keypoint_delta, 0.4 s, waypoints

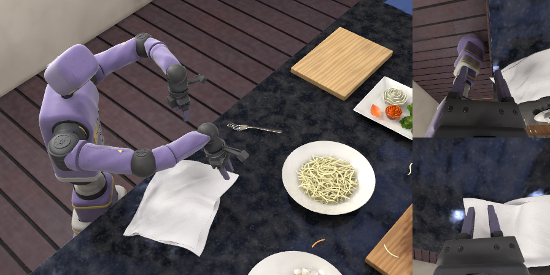R -17 1369 1036, 31 94 -13, -38 0 -92, 24. L -168 1319 1263, 0 100 0, 52 0 -86, 50. Camera 1440, -5 75 65, 100 6 0

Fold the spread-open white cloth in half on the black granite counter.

R510502512502500495498500497 L503498506496500499500500501
